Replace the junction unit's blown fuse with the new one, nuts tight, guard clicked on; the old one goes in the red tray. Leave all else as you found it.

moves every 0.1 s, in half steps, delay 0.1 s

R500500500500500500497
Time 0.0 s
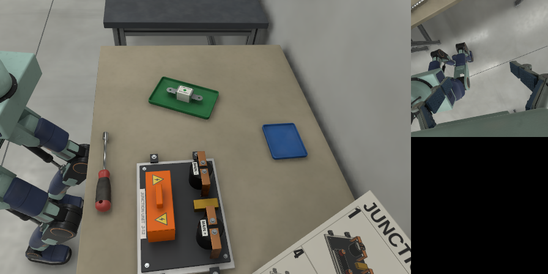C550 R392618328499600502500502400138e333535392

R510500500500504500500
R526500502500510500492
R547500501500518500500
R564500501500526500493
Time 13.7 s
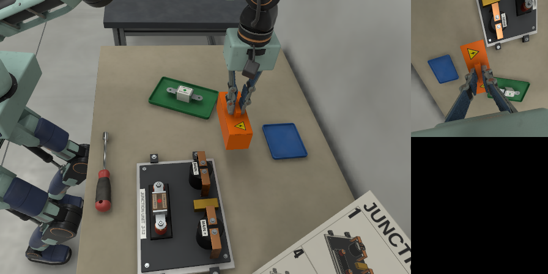C550 R535628383501600501401501486013e453575410

R508552510
R503558503
R500556500
R498550500
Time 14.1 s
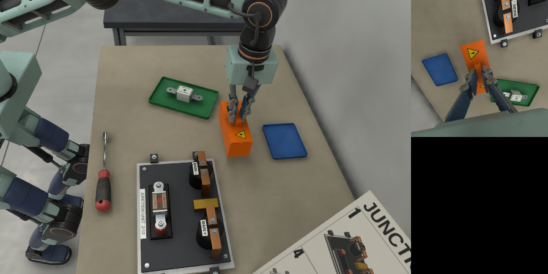C550 R536639384502600502401502486013e453577413

R500538500e502514519
R500526500
R500520500
R500512502
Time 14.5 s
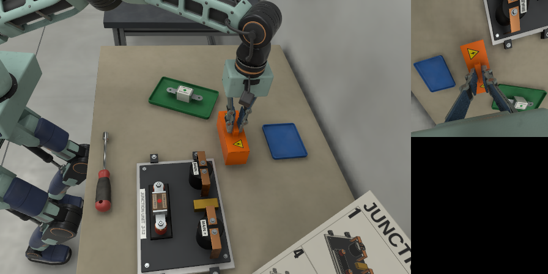C550 R536647384502600502401502486013e454579417

R500506502
hold
hold
R500502500
R500504500
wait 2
R500504500500500500521
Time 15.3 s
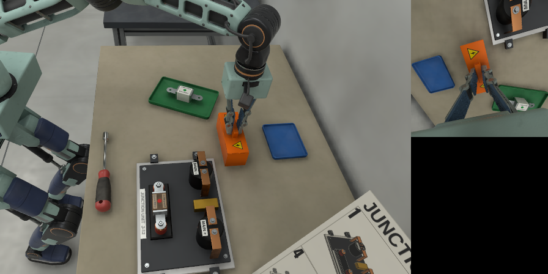C550 R536648384502600502401502486013e454580417

hold
hold
hold
hold
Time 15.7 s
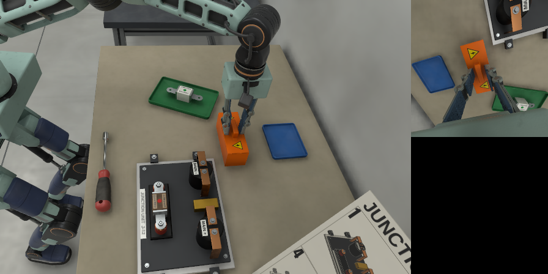C550 R536648384502600502401502486034e454580417

hold
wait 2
R500488500
R500472500
R500460500
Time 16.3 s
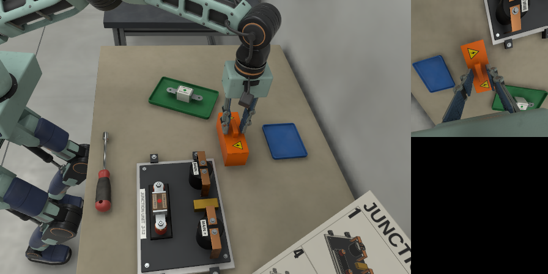C550 R536645384502600502401502486035e454579417

R499460498
R494466492
R487470487500500500503
R473480475502500500500
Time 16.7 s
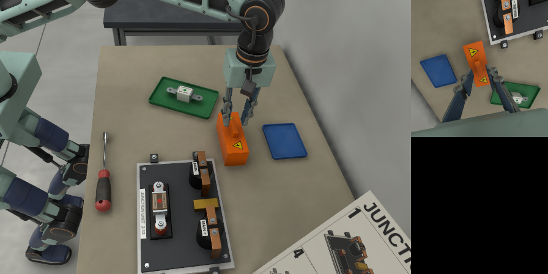C550 R535638383502600502401502486035e453577415

R461488464504500501507
R451496454506500501500
R447500446506500501504
R445502446504500501500
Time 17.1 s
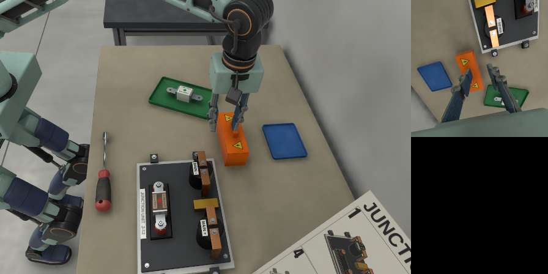C550 R526636375502600505401502486044e450570415

R443504445504500501503e485476494
R443502447506498501500e488482489
R443500443506500501504
R443500443503500503500
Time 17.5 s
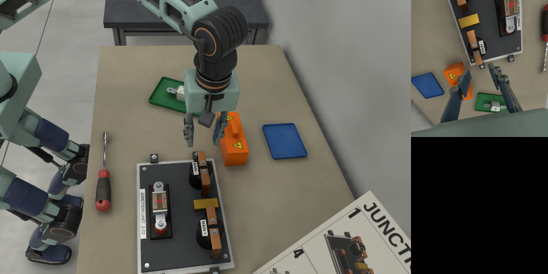C550 R514637363501600509401503486050e446564414

R443502443503500503504
R445502446505500503500
R443500445506500501503
R442502443504500501500
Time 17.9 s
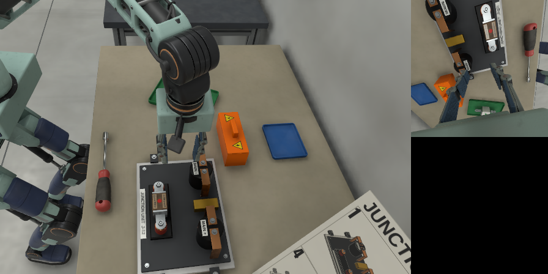C550 R500637349500599514401502486060e442559406

R446502448504500501500
R469500468
R488500489
R500500502500500502500
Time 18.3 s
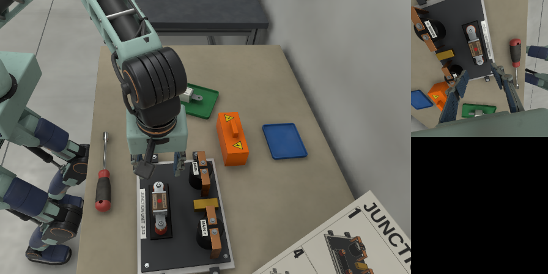C550 R492637342500599516401503486060e441557402

hold
R500500500
R492504498506500501500
R484508498512500503500
